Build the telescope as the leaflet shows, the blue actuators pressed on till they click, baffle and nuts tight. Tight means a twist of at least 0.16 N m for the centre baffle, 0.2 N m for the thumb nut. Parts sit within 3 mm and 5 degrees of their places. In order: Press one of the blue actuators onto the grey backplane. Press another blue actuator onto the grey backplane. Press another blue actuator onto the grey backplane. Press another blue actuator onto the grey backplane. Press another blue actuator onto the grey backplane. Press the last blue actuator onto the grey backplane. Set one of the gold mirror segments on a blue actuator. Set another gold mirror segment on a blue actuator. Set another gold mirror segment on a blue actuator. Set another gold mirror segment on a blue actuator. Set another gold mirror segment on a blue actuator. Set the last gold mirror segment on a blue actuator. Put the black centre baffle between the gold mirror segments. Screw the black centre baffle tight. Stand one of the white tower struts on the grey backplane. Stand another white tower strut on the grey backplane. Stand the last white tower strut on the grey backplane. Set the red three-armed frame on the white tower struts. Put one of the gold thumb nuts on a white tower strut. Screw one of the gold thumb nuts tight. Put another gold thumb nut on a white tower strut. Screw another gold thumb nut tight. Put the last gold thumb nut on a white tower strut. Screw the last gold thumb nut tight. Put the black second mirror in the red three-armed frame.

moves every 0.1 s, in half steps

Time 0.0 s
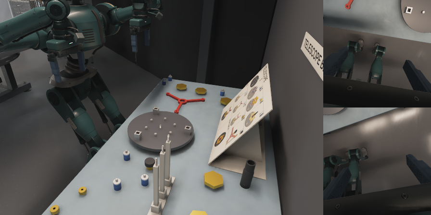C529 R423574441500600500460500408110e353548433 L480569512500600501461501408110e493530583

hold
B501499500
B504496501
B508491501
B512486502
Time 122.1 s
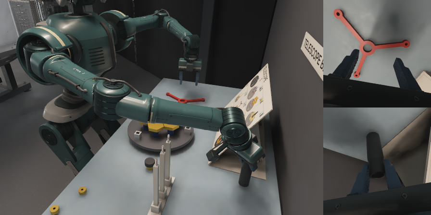C529 R569621382544586526448501586027e470563374 L539619522500600500599500484069e503548586

R410450527501428503500
R397456541501418503500
R393458554501414503500e458480461
R397458565501414503500
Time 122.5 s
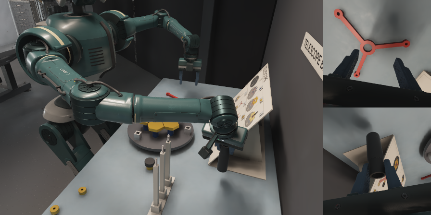C529 R549611390524586545411501546027e461559364 L538619522500600500599500484069e503548586

R401460571501414503500
R405462577501414503500
R409464579501414503500
R414464581501416503500
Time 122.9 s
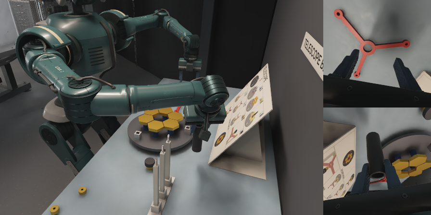C529 R529604405494586551401501486027e459556362 L538619522500600500599500484069e503548586

R420466587501416503500
R425470591499416502500
R429476591498416504500e542484539
R435482593499416502500e550484549
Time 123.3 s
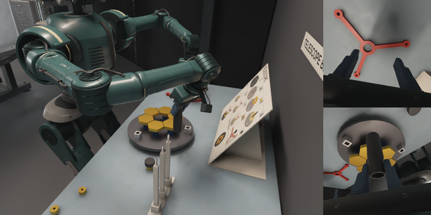C529 R513597423466586538426500433027e465554367 L538619522500600500599500484069e503548586

R439492595501414503500e553486562
R447508592499416502500e555480572
R454526586499418502500e555478581
R466548568499424502500e547486579
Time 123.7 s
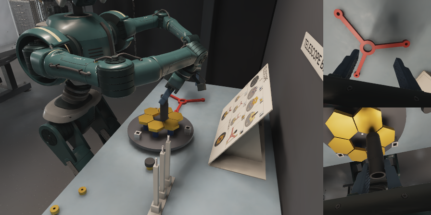C529 R501599442450586511479500402027e476550381 L538619522500600500599500484069e503548586

R480564544499432502500e535508567
R490560522500450500500e524512548
R497538507500470500500e512496527
R500518500500486500500e505490513
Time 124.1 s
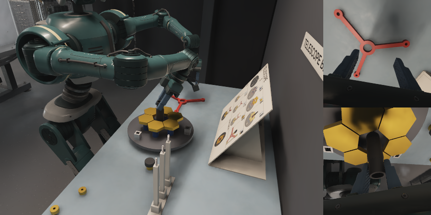C529 R498610448449586491516500401027e482550392 L538619522500600500599500484069e503547586

R501506498500496500500e502494505
hold
hold
hold
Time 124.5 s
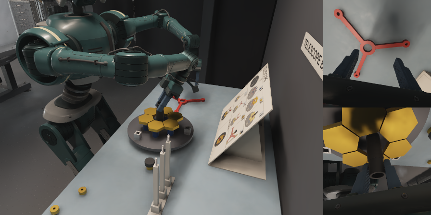C529 R498611448449586490518500402027e482550393 L538619522500600500599500484069e503548586

hold
R502502501
R503504503
R503512503
R502518501
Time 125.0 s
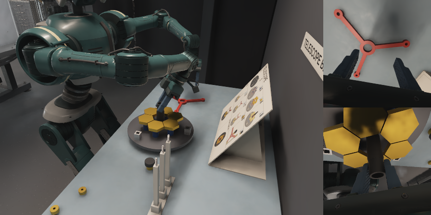C529 R499612448449586491518500402027e482550394 L538619522500600500599500484069e503548586

R500520500
R498518499
R498512499
hold
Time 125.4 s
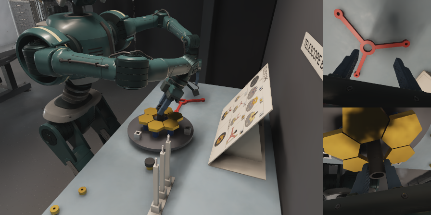C529 R499615448449586492518501402028e482552393 L538619522500600500599500484069e503548586

hold
R497508501498500499514
hold
hold
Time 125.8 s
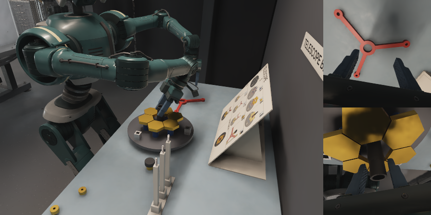C529 R499616448450586491518501402042e482553393 L538619522500600500599500484069e503548586

hold
R501498498498498499500
R503500497501486489500
R505500498506472478500
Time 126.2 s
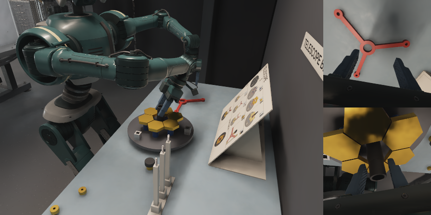C529 R499616448455589488525500403042e482552393 L538619522500600500599500484069e503548586

R505500498512458468500
R507500499518448462500
R508498502520444461500
R506498505523446464500
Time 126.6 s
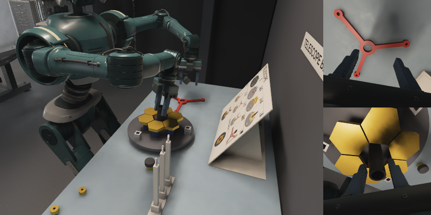C529 R500616448485598490558500418042e479548387 L538619522500600500599500484069e503548586

R504498506523452469500
R503498503519462478460
R501500503512480488460
R502500501504494495461
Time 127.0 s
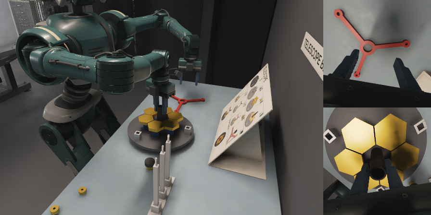C529 R501616448501600500574499433028e474548379 L538619522500600500599500484069e503548586

hold
hold
hold
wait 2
R498500504500544500500e504494506
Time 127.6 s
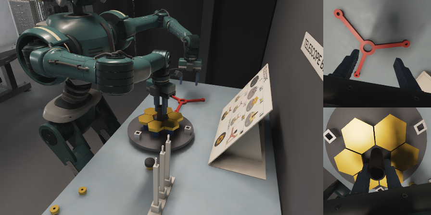C529 R501616448500600501574500433027e474548378 L538619522500600500599500484069e503548586

R498500504501588498500
R498500504501610498500
R498500504499612497500
R498500504501614498500e501494503
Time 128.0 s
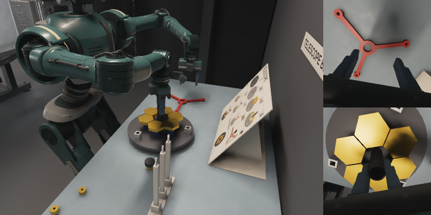C529 R501616448500600501515501401027e474548378 L538619521500600500599500484069e503547586

R498500504501612498500
R498500504501610498500
R498500504501612498500
R498500504501614498500
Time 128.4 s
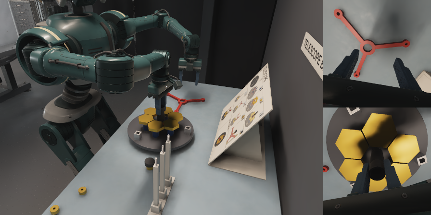C529 R501616448500600500440500420027e474548379 L538619521500600500599500484069e503548586

R498500504501612498500
R498500504502612496500e500494500
R498500504502612496500
R498500504502612496500
